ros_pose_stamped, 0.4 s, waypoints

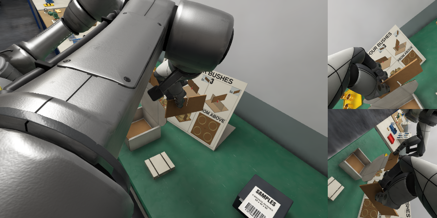R 558 -162 345, 33 6 -94, -15 99 1, 0, tips 17 42 134, 25 56 136, 7 57 135, -11 46 60. L 546 38 347, 0 0 -100, -99 -15 0, 0, tips 17 -41 135, 26 -56 136, 7 -55 135, -11 -46 60. Base. Camera 380 -492 624, 30 71 -63, 92 -39 0
right_pose: {position: {x: 0.5584, y: -0.1617, z: 0.3446}, orientation: {x: -0.075, y: 0.982, z: 0.017, w: 0.172}}
right_gripper: {position: 0.0000}
right_thumb: {thumb_x: 0.0172, thumb_y: 0.0422, thumb_z: 0.1339}
right_index: {index_x: 0.0252, index_y: 0.0564, index_z: 0.1357}
right_middle: {middle_x: 0.0071, middle_y: 0.0571, middle_z: 0.1351}
right_ring: {ring_x: -0.0108, ring_y: 0.0463, ring_z: 0.0602}
left_pose: {position: {x: 0.5458, y: 0.0377, z: 0.3471}, orientation: {x: -0.758, y: 0.652, z: 0.002, w: 0.000}}
left_gripper: {position: 0.0000}
left_thumb: {thumb_x: 0.0169, thumb_y: -0.0409, thumb_z: 0.1345}
left_index: {index_x: 0.0259, index_y: -0.0559, index_z: 0.1357}
left_middle: {middle_x: 0.0073, middle_y: -0.0553, middle_z: 0.1355}
left_ring: {ring_x: -0.0109, ring_y: -0.0462, ring_z: 0.0600}
base: {forward: 0.0000, left: 0.0000, turn_left: 0.000}

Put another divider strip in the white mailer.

right_pose: {position: {x: 0.5558, y: -0.1562, z: 0.3469}, orientation: {x: -0.076, y: 0.982, z: 0.015, w: 0.173}}
right_thumb: {thumb_x: 0.0162, thumb_y: 0.0532, thumb_z: 0.1299}
right_index: {index_x: 0.0238, index_y: 0.0503, index_z: 0.1333}
right_middle: {middle_x: 0.0065, middle_y: 0.0512, middle_z: 0.1321}
right_ring: {ring_x: -0.0108, ring_y: 0.0455, ring_z: 0.0607}
left_pose: {position: {x: 0.5432, y: 0.0427, z: 0.3481}, orientation: {x: -0.758, y: 0.652, z: 0.000, w: -0.001}}
left_thumb: {thumb_x: 0.0129, thumb_y: -0.0529, thumb_z: 0.1305}
left_index: {index_x: 0.0245, index_y: -0.0508, index_z: 0.1338}
left_middle: {middle_x: 0.0067, middle_y: -0.0500, middle_z: 0.1330}
left_ring: {ring_x: -0.0109, ring_y: -0.0460, ring_z: 0.0598}
base: {forward: -0.0358, left: 0.0884, turn_left: 0.008}
